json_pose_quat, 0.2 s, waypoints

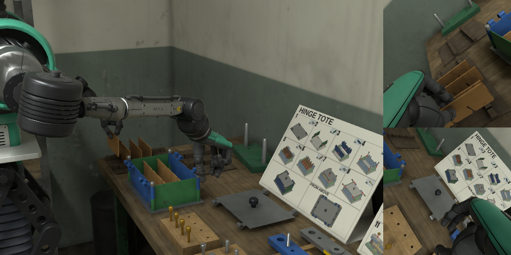R 436 -328 202, 0 0 -100, 90 43 0, 31, tips 15 24 124, 24 70 125, 6 70 125, -10 40 66, -22 39 60. L 364 318 116, 6 0 -100, -100 0 -6, 0, tips 15 -39 124, 23 -52 126, 6 -52 125, -10 -40 61, -21 -40 55. Base. Camera -39 -1276 664, 39 87 -31, 91 -41 0
{"right": {"position": [0.436, -0.328, 0.202], "rotation": [0.000, -0.535, -0.845, 0.002], "gripper": 0.031, "thumb": [0.015, 0.024, 0.124], "index": [0.024, 0.070, 0.125], "middle": [0.006, 0.070, 0.125], "ring": [-0.010, 0.040, 0.066], "little": [-0.022, 0.039, 0.060]}, "left": {"position": [0.364, 0.318, 0.116], "rotation": [0.020, -0.708, 0.706, -0.019], "gripper": 0.000, "thumb": [0.015, -0.039, 0.124], "index": [0.023, -0.052, 0.126], "middle": [0.006, -0.052, 0.125], "ring": [-0.010, -0.040, 0.061], "little": [-0.021, -0.040, 0.055]}, "base": [0.000, 0.000, 0.000]}

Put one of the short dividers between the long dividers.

{"right": {"position": [0.436, -0.328, 0.203]}, "left": {"position": [0.376, 0.267, 0.168], "rotation": [0.018, -0.642, 0.766, -0.022], "thumb": [0.017, -0.056, 0.118], "index": [0.021, -0.041, 0.122], "middle": [0.006, -0.046, 0.122], "ring": [-0.010, -0.041, 0.058], "little": [-0.021, -0.041, 0.053]}}
